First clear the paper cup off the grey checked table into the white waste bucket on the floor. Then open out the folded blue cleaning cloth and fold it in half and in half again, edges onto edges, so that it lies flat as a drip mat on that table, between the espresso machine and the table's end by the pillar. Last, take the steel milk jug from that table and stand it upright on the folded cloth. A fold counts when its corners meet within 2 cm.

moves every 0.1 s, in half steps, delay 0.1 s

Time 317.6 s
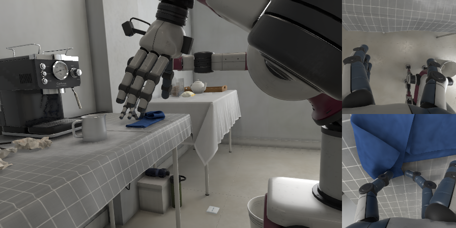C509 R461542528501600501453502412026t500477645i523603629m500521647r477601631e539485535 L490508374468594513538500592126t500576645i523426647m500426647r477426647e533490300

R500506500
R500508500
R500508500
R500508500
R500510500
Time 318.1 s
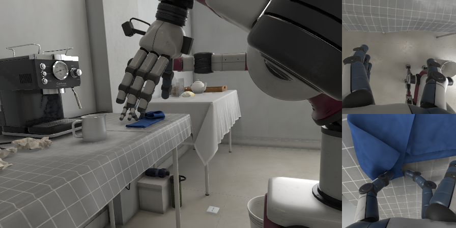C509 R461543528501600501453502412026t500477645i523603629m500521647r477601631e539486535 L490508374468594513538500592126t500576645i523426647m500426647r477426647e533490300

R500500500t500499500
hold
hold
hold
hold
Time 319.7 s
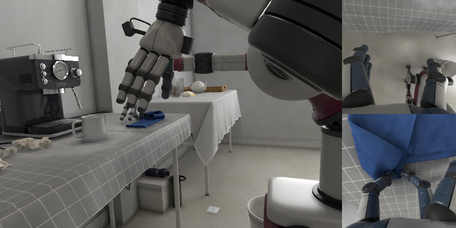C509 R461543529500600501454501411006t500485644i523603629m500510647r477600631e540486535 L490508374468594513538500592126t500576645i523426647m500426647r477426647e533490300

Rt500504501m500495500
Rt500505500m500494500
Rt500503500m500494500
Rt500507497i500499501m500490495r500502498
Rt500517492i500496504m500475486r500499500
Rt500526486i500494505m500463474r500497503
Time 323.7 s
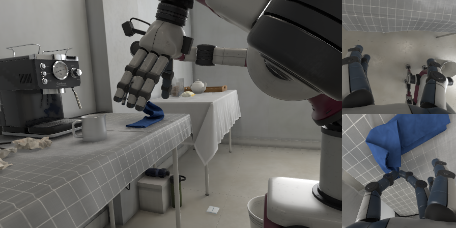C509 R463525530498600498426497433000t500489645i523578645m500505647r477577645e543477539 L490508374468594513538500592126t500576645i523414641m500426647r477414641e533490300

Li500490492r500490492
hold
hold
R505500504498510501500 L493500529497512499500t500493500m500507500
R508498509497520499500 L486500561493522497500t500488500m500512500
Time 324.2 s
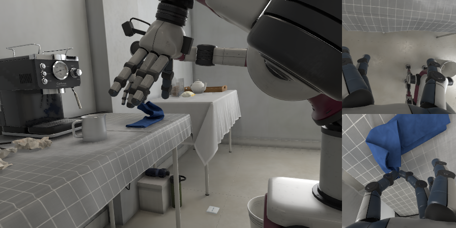C509 R463525530498600498426497433000t500489645i523578645m500505647r477577645e543477539 L490508374468594513538500592126t500576645i523398630m500426647r477398630e533490300

R510496515496524501500 L480502584491530497500t500489500m500512500
R511496512496524501500e506498513 L478502592492536496500t500490499m500511499e415452556
R511494509496524501500e514502517 L481502596492538496500t500493500m500511500
R511496509494524499500 L479504600492540496500t500494500m500511500
R511500512494524499500 L477504598492540496500t500494500m500512500
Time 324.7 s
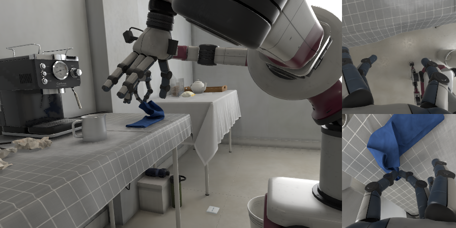C509 R466524533496600495414494449000t500489645i523578645m500505647r477577645e546476543 L486508394475596514562505578100t500561645i523398629m500443647r477398629e514477313

R511494512496524501500 L478500592492538496500t500493499m500512500
R514492510496524501500 L482498590492538498500t500492499m500512500
R511496512496524501500 L480500591492538498500t500492499m500512500
R510498510496524501500 L477502591491538497500t500491500m500512500
R511496509496524501500 L479500590491536497500t500491500m500512500
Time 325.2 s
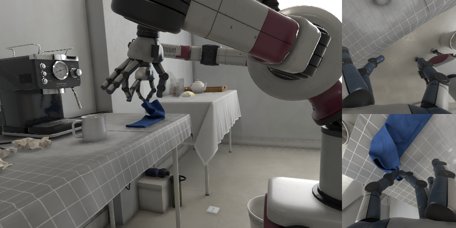C509 R469523536495600492405493469000t500489645i523578645m500505647r477577645e550476548 L480509420484598512586507551074t500552645i523398629m500461647r477398629e496470335

R512498511494524499500 L479500590493536497500t500490500m500512500
R512502514494524499500 L479502590493538497500t500491500m500512500
R512504514494524499500e515510519 L479502590491538497500t500489500m500507500e480478598
R513506513494524499500 L480500591491538497500t500488500m500505500
R515506514493524497500 L480498594492538498500t500488500m500504500
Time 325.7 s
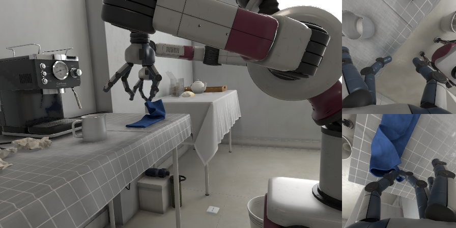C509 R471523538493599489401492489000t500489645i523578645m500505647r477577645e554477552 L475510441491599509597507522047t500541645i523398629m500476647r477398629e486465361

R513508513493522497500 L478500595492538498500t500488500
R513508513494522499500 L475504597492536498500t500488500
R513508513494524499500t500527485 L474512600493536497500t500497499m500507498
R513508513493524497500 L474526593496532498500t500490497i500504504m500517494r500504504
R513508513495524496500 L474536583498528501500t500498500i500499500m500502500r500499500
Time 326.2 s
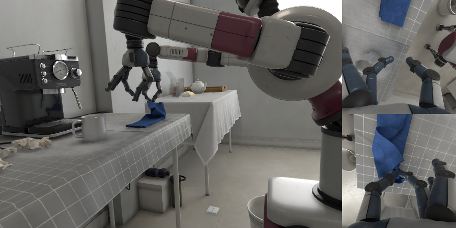C509 R475525542491599485401493511000t500489645i523578645m500505647r477577645e559478557 L470510466497600502599503487026t500525645i523398629m500481647r477398629e485464391

R513508513496524498500 L472548572499522503500t500491498i500503502m500507497r500503502
R513506513494524499500e520512515 L473552567501518504500t500499501i500499498m500490503r500499498
R513506513494522499500 L476550557502516503500i500497497r500497497
R512506511496518498500 L480540545501514502500i500496496r500496496
R506504505497510499500 L487522523t500501501
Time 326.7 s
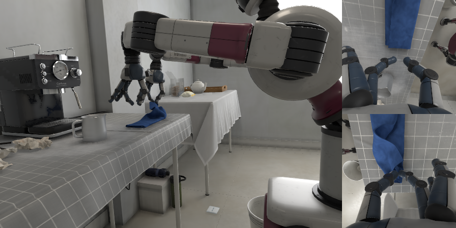C509 R479527545489598482406496534000t500489645i523578645m500505647r477577645e563480560 L463523488498600501593502464017t500519644i523402633m500485646r477402633e489472413

L493506507i500496496r500496496
Li500496496r500496496
Li500496496r500496496
hold
L500500500
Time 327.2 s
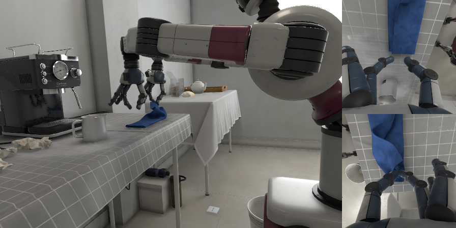C509 R479527546489598482408497539000t500489645i523578645m500505647r477577645e565481561 L461526492498600501592502461021t500520645i523402633m500481646r477402633e491474417

R500500500500502500500 L500500500
Li500496496r500496496
hold
hold
hold
Li500496496r500496496
hold
hold
hold
Li500496496r500496496
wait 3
Li500496497r500496497
hold
hold
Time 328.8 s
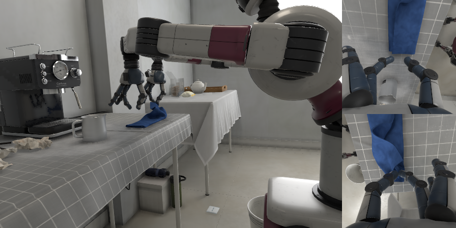C509 R479527546489598482408497539000t500489645i523578645m500505647r477577645e565481561 L461526492498600501592502461021t500520645i523403634m500481646r477403634e491474417

Li500496496r500496496
hold
Li500496497r500496497
Li500498498r500498498
Li500496496r500496496
Li500498498r500498498
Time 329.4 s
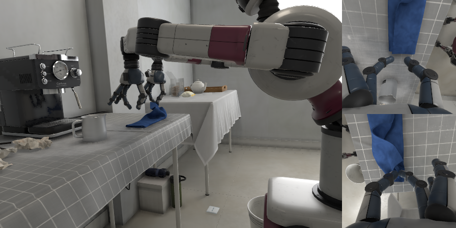C509 R479527546489598482408497539000t500489645i523578645m500505647r477577645e565481561 L461526492498600501592502461021t500520645i523399631m500481646r477399631e491474417

hold
hold
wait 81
R488504518504500502500
R473510535506500505500
R466516543509500506500
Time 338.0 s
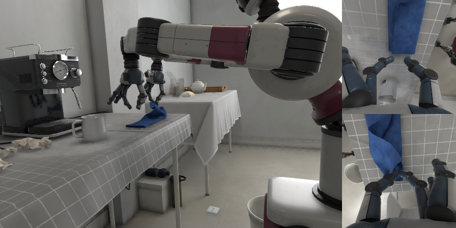C509 R478528548488598483408495539000t500489645i523578645m500505647r477577645e564481561 L461526492498600501592502461021t500520645i523397629m500481646r477397629e491474417

R467522540509500506500
R469524533511500505500
R473530528511502505500
R479534522511502505500
R480536521511500505500e491520494
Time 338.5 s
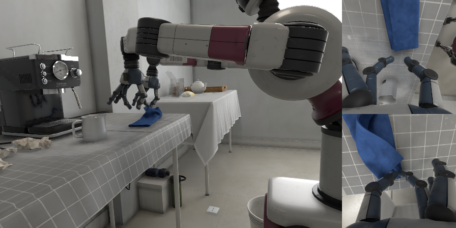C509 R470534558484598491409488539000t500489645i523578645m500505647r477577645e559482557 L461526492498600501592502461021t500520645i523397629m500481646r477397629e491474417

R481534518511500505500e491520494
R484532516509502503500e490516492
R491518511e494508495
hold
hold
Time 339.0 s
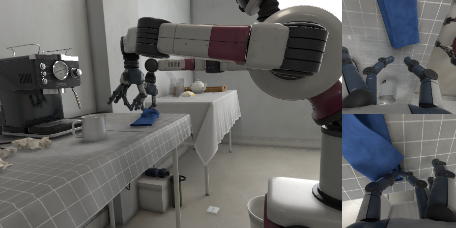C509 R466541562481598498409483538000t500489645i523578645m500505647r477577645e556486555 L461526492498600501592502461021t500520645i523397629m500481646r477397629e491473417

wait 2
Rt500526485m500462472r500501500
Rt500518490i500506497m500472481r500507497
Rt500503497i500514492m500494494r500514492
Rt500491500i500523485m500511499r500518490
Rt500489500m500514499r500516489
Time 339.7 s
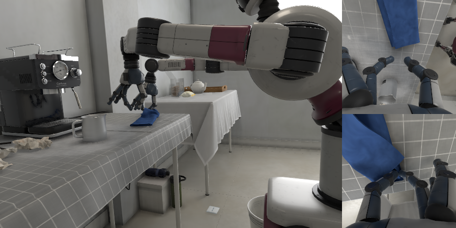C509 R466541562481598498409483538000t500489644i523583643m500506647r477583643e556486555 L461526492498600501592502461021t500520645i523397629m500481646r477397629e491474417

Rt500488501i500512491m500514500r500513490
Rt500490501m500508501
Rt500492501i500502498m500502501
hold
hold
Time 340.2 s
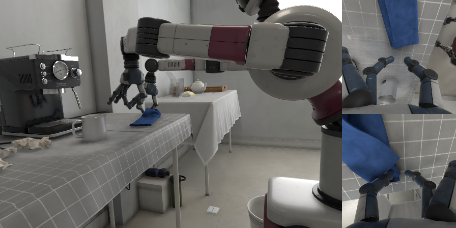C509 R466541562481598498409483538025t500478645i523602630m500520647r477601630e556486555 L461526492498600501592502461021t500520645i523397629m500481646r477397629e491474417

Rt500498501m500499500
R498486501t500499501
R496460501t500500501
R499438496t500501501
R509428489499500498500t500503500
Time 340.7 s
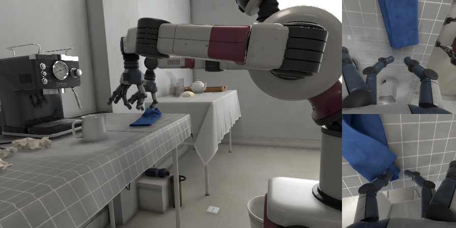C509 R465536562481598498409483538026t500476646i523602629m500519647r477602629e556484555 L461526492498600501592502461021t500520645i523397629m500481646r477397629e491474417

R525434476496500491500
R543442456493500486500t500503499e516476509
R551452448491500484500
R550462453491500487500
R535476466493500490500
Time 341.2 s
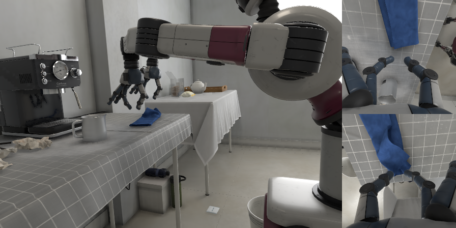C509 R475521552490599494408493539022t500479645i523602629m500519647r477602629e559476556 L461526492498600501592502461021t500520645i523397629m500481646r477397629e491474417

R516490484
hold
hold
hold
L506508508500492500500
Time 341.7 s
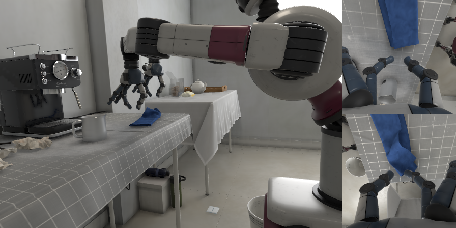C509 R478518549493599491408497539022t500479645i523602629m500519647r477602629e561474557 L461526492498600501592502461021t500520645i523397629m500481646r477397629e491474417

L511518519500482500500
L515526526500474500500
L518528526500472500500
L517536522500478500500
L511544516501484502500
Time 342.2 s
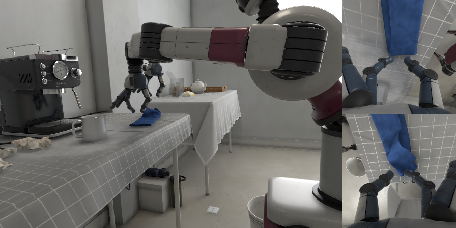C509 R478518549493599491408497539022t500479645i523602629m500519647r477602629e560474557 L465531497498600500598502479021t500520645i523397629m500481646r477397629e492476421

L506548508501490502500
L501544502
L500526500
hold
L500500500
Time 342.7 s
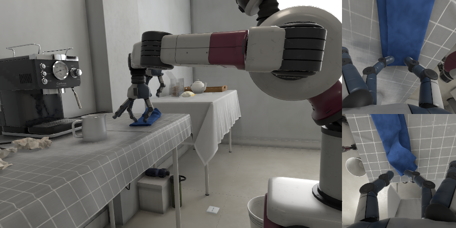C509 R478518549493599491408497539022t500479645i523602629m500519647r477602629e561474557 L466541498497600500599503485021t500520645i523397629m500481646r477397629e492481423

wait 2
L500504500
L500506500
L500508500
L500508500
L500508500
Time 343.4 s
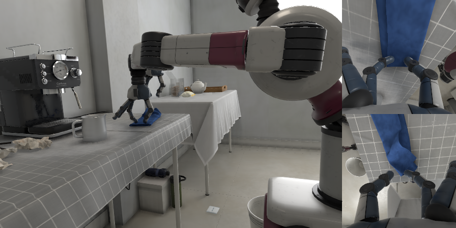C509 R478518549493599491408497539022t500479645i523602629m500519647r477602629e561474557 L466542498497600500599503485021t500520645i523397629m500481646r477397629e492482423

L500510500
L500500500
hold
hold
Lt500501500
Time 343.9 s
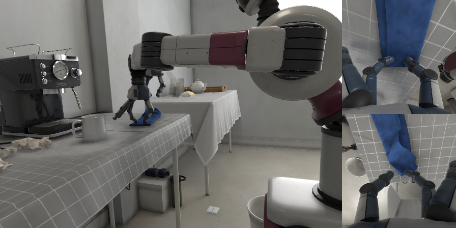C509 R478519549493599491408497539022t500479645i523602629m500519647r477602629e560475557 L466542498497600500599503485021t500520645i523397629m500481646r477397629e492482423

hold
hold
L497502495500504500500
L496502491500510500500t500501501
L495502486500512500500
L495502486500512500500
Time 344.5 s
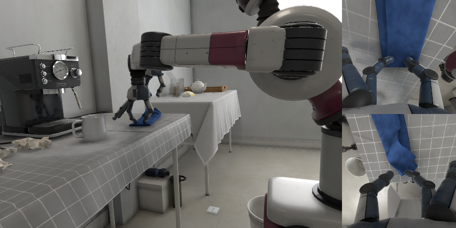C509 R478518549493599491408497539022t500479645i523602629m500519647r477602629e561474557 L466542498497600501598503482021t500520645i523397629m500481646r477397629e492482422

L495502486500514500500
L495502486500514500500
L494502485499514498500
L494502485499512498500
L494502485500512500500
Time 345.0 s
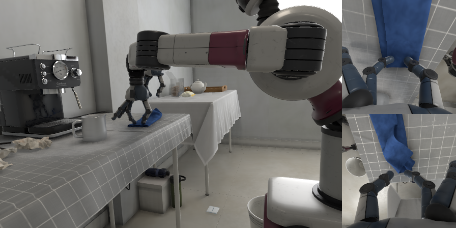C509 R478518549493599491408497539022t500479645i523602629m500519647r477602629e561474557 L465542494498600501595502470021t500520645i523397629m500481646r477397629e490482418

L495502486500514500500m500500501
L494502485500514500500
L494502487498512501500t500502500
L497502492498508501500
hold
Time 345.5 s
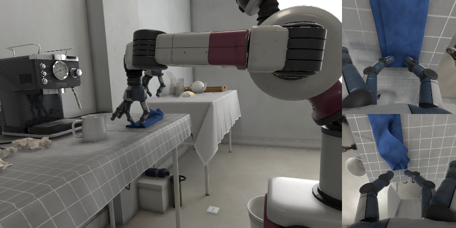C509 R478518549493599491408497539022t500479645i523602629m500519647r477602629e561474557 L463542490498600501591502459021t500520645i523397629m500482647r477397629e488481414

Lm500499500
hold
hold
Lm500499500
L499500498t500501501
hold
Lm500499500
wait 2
Lt500495500m500505500
Lt500494500
Lm500505500
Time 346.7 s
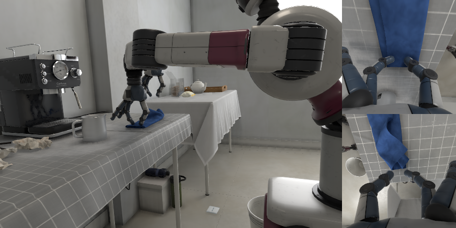C509 R478518549493599491408497539022t500479645i523602629m500519647r477602629e561474557 L463542490498600501591502458018t500519645i523397629m500483647r477397629e488481414

Lt500494500m500505500
Lt500494500m500505500
Lt500494500m500506500
Lt500494500m500506500
Lt500494499m500506499
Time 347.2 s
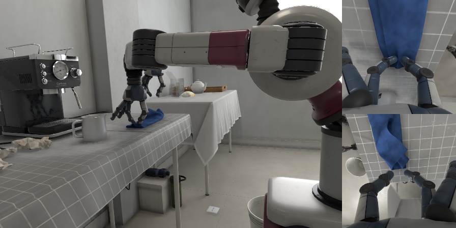C509 R478518549493599491408497539022t500479645i523602629m500519647r477602629e561474557 L463542490498600501591502458005t500512646i523397629m500489647r477397629e488481414

Lt500493499m500507499
Lt500493499m500507499
Lt500497499m500503499
Lt500488494i500503503m500518491r500503503
Lt500478488i500506505m500532481r500506505
Lt500472483i500506505m500541472r500506505
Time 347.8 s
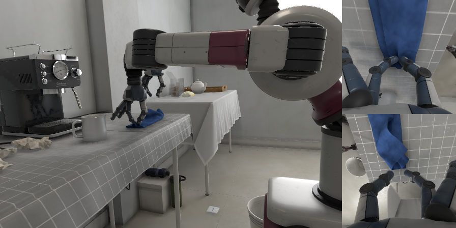C509 R478518549493599491408497539022t500479645i523602629m500519647r477602629e561474557 L463542490498600501591502458000t500509646i523398630m500491648r477398630e488481414

Li500506505r500506505
Li500506505r500506505
Li500506505m500539473r500506505
Li500507505r500507505
hold
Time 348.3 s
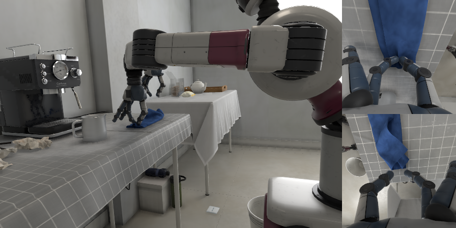C509 R478518549493599491408497539022t500479645i523602629m500519647r477602629e561474557 L463542490498600501591502458000t500509646i523407637m500492647r477407637e488481414

L500494500503500498500
L502480499509500496500i500503502r500503502
L502472496515500494500i500503502r500503502
L505472497515500494500
L505478497514500493500i500501500r500501500
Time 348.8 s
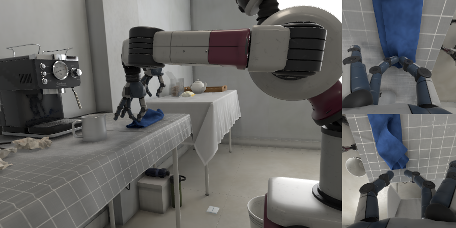C509 R478518549493599491408497539022t500479645i523602629m500519647r477602629e561474557 L464538490500600508591503458000t500509646i523413641m500492647r477413641e486480410

L505482497514500493500
L505486497511500495500i500501500r500501500
Li500504502r500504502
Li500505503r500505503
Li500505502r500505502
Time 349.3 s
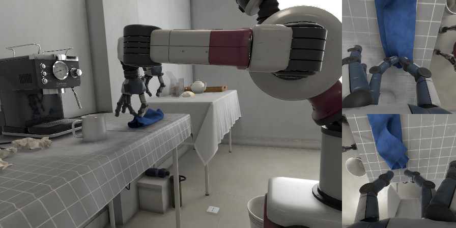C509 R478518549493599491408497539022t500479645i523602629m500519647r477602629e561474557 L465534489504598517591503458000t500509646i523416642m500492647r477416642e484480403

hold
R498502497502494499500t500492500m500508500 L502500499503500498500
R493504490502484496500 L502498496508500497500i500502501r500502501
R489508484503476493500 L504498495511500495500
R486510480503472491500 L505498497513500494500
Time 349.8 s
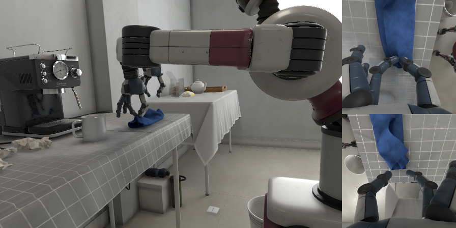C509 R477519548495600492405498532034t500473645i523602629m500525647r477602629e559474556 L465534489505598520591504458000t500509646i523421644m500492647r477421644e484481401

R486510480505470489500 L507498495513500494500
R485510479506468491500 L505498494513500494500
R485510479504468492500 L505498494514500493500
R486510480503470491500 L505498497514500493500
R485510481503470491500 L505498497514500495500
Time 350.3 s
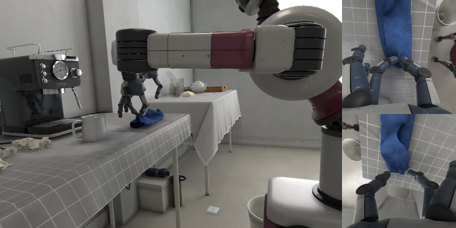C509 R474522543505600496400506504038t500471645i523602629m500527647r477602629e550474548 L467533488511594532591503459000t500509646i523422645m500492647r477422645e482484394

R485510481506470491500 L507496495514500495500
R486510480506470491500 L507498495513500494500
R485510479504470492500 L504500495513500494500
R488510482504472492500 L505498497513500494500
R489508484504474492500 L505498497511500495500
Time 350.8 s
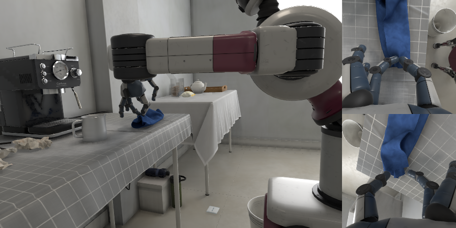C509 R470524538514599502404514477038t500471645i523602629m500527647r477602629e542474537 L468533487515589543591504459000t500509646i523422645m500492647r477422645e481487387

R492504488504482495500 L505498497508500497500
hold
R499500498500498500500 L500500500502500499500
hold
hold
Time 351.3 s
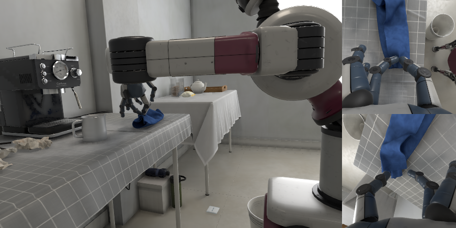C509 R469525536517598506407517467038t500471645i523602629m500527647r477602629e538475531 L469532487517587547591504460000t500509646i523422645m500492647r477422645e481489383

R499504503499512503500t500502500m500496499e500510507
R497506507501522504500t500510498i500497503m500485496r500498502
R495510506501528504500t500503499i500500501m500496499r500501500
R493508505499530506500t500511497i500496503m500485496r500498502
R495508506500532507500t500499501i500501499m500505502r500501499
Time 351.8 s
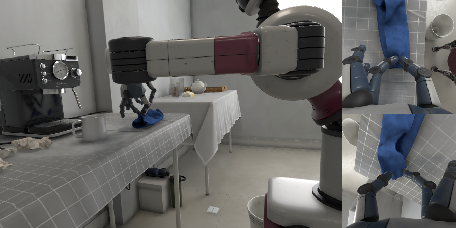C509 R468527537515599503403515483024t500476644i523602630m500519645r477602629e539476532 L469532487517587547591504460000t500509646i523422645m500492647r477422645e481489383

R494508509500532507500i500502498
R493508507500532507500i500504496
R495508506500530507500i500504496
R495508506501530504500
R495508506501532504500i500502498
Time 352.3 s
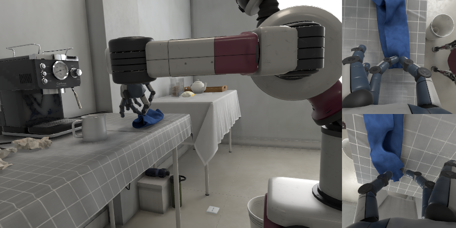C509 R467529538509600500401509511029t500476645i523599632m500523647r477603629e540477535 L469532487517587547591504460000t500509646i523422645m500492647r477422645e481489383

R493510507500532507500
R496512508500530507500
R496524505499524506500i500502498e509518516
R497536502499518503500e506526513
R497546502501510502500
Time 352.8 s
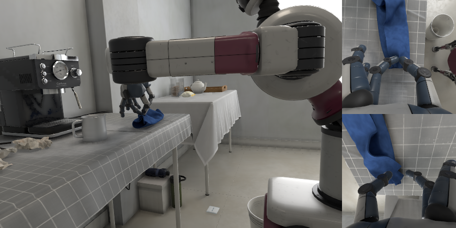C509 R465533540504600498407504536029t500476645i523597634m500523647r477603629e542479538 L469532487517586547591504460000t500509646i523422645m500492647r477422645e481489383

R498544501i500503498
R500526500
R500510500i500504497
Ri500505496
hold
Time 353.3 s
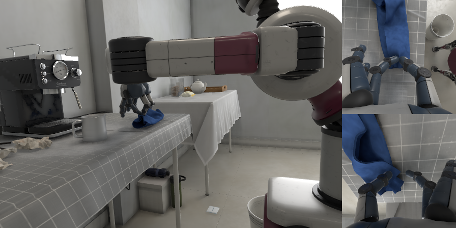C509 R465540540504600499408504539029t500476645i523599632m500523647r477603629e542483539 L469532487517587547591504460000t500509646i523422645m500492647r477422645e481489383

hold
R500502500
R500506500
R500508500
R500506500
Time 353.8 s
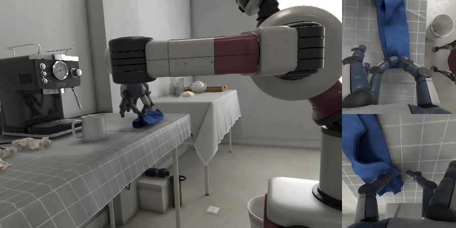C509 R465541540504600499408504539029t500476645i523603629m500523647r477603629e542484539 L469532487517587547591504460000t500509646i523422645m500492647r477422645e481489383

R500506500
R500508500
R500508500
R500508500
R500500500
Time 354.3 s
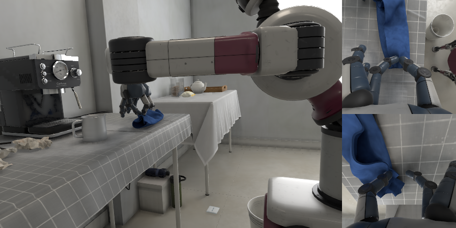C509 R465543540503600499408504539029t500476645i523603629m500523647r477603629e542484539 L469532487517587547591504460000t500509646i523422645m500492647r477422645e481489383

hold
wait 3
Rt500499500
Rm500499500
R500502500499500498500t500504500m500495500
R503502501497500495500
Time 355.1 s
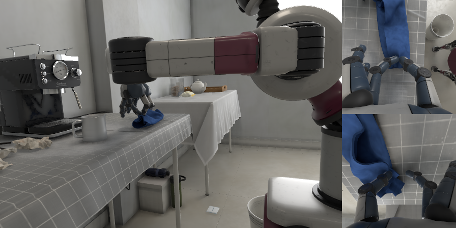C509 R465542540504600499408504539029t500476645i523603629m500523647r477603629e542484539 L469532487517587547591504460000t500509646i523422645m500492647r477422645e481489383

R504502499495500493500t500504500m500495500
R506500498t500504500m500495500
R505500497t500504500m500495500
R506500498t500504500m500495500
R506500498t500504501m500495500
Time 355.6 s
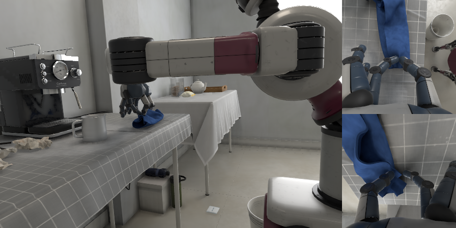C509 R466542539507600496408508539016t500481644i523603629m500516647r477603629e541485538 L469532487517587547591504460000t500509646i523422645m500492647r477422645e481489383

R506500498t500504501m500495500
R506500498t500504501m500495500
R506500498t500505500m500495500
R504502499t500505500m500495500
R503502498t500505500m500495500
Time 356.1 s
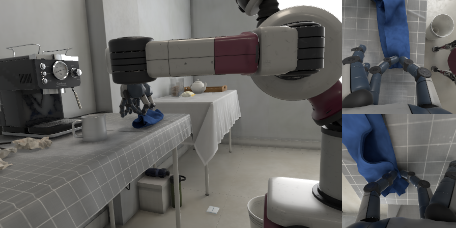C509 R467542539507600496408508539003t500488645i523603629m500509647r477603629e543484540 L469532487517587547591504460000t500509646i523422645m500492647r477422645e481489383

Rt500505500m500494500
Rt500506499m500493499
Rt500503499m500494498
R500502500t500514494i500497502m500478489r500497503
Rt500523488i500494505m500465478r500495505
Rt500528483i500494505m500459470r500494505
